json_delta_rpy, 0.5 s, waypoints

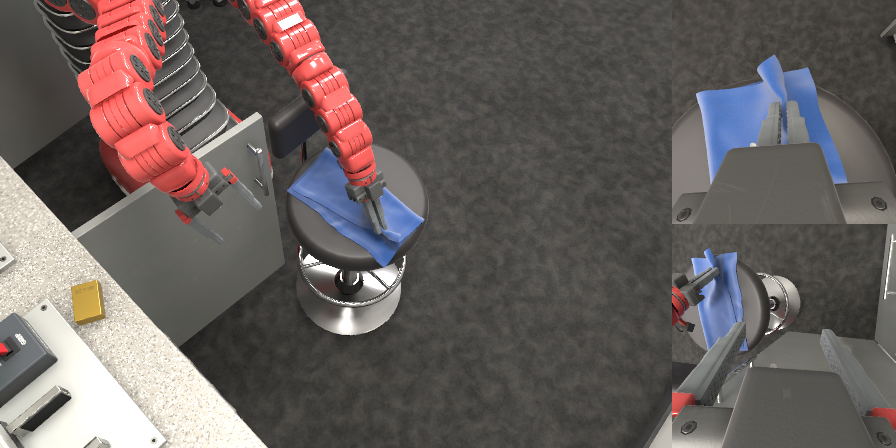R 715 -249 880, 23 28 -93, -12 -94 -31, 80. L 832 39 630, 52 -7 -85, -14 -99 0, 6. Camera 1154 -474 1716, -32 36 -88, 72 69 2

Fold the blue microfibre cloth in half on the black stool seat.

{"right": {"position": {"x": 0.0, "y": -0.1, "z": -0.1}}, "left": {"position": {"x": 0.0, "y": -5.3, "z": -0.1}, "grip": 0.50}}
